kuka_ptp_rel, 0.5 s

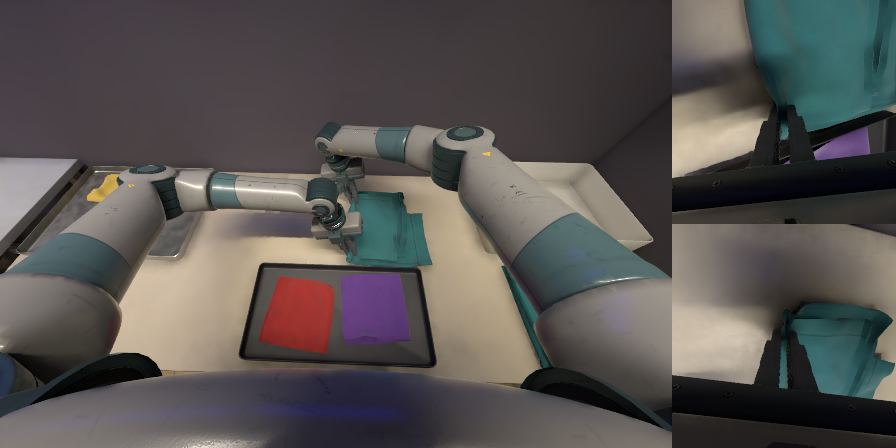R joints 77 2 -103 58 -103 88 -117, 681 -44 21, -1 -30 -95, -5 -95 31, 9. L joints 66 23 -94 110 65 -67 85, 477 -33 20, -1 -31 -95, -6 -95 31, 11. Torso joints 763. Base. Camera 126 4 676, 57 2 -82, 3 -100 0

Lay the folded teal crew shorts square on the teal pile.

R: PTP_REL {A1 2.47, A2 5.02, A3 2.64, A4 7.14, A5 1.77, A6 -0.47, A7 1.18}
R: GRIP(4.7)
L: PTP_REL {A1 4.71, A2 -3.49, A3 -0.24, A4 0.42, A5 3.68, A6 -5.43, A7 3.30}
L: GRIP(6.1)
SET_torso({t1 -1.8})
